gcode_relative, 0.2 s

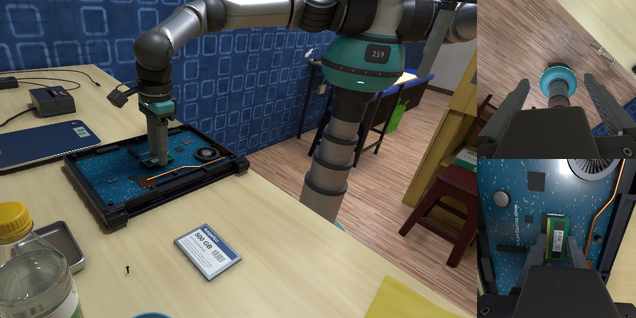R 359 -525 41, 0 0 -100, 71 70 0, 29. L 434 -22 303, 0 0 -100, 0 -100 0, 80. Camera 923 -352 398, -85 1 -52, -5 99 10

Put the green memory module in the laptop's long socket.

T1 G91 G1 X-0.2 Y-0.2 Z-1.2 A0.0 B0.0 C0.0 S0.0
